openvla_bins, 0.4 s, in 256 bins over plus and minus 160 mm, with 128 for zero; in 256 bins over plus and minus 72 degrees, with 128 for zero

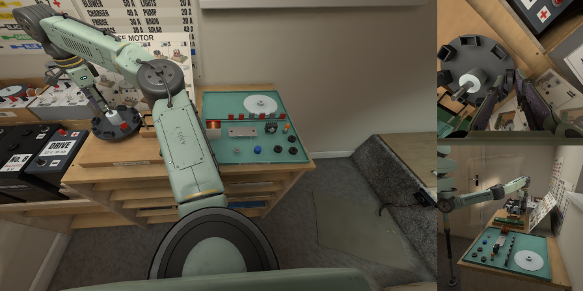R -437 -151 577, 0 62 78, -74 -52 42, 21. Base. Head -3 52. Camera 468, 0 -62 -78

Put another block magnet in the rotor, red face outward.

135 112 109 128 129 129 43 128 128 128 128 128
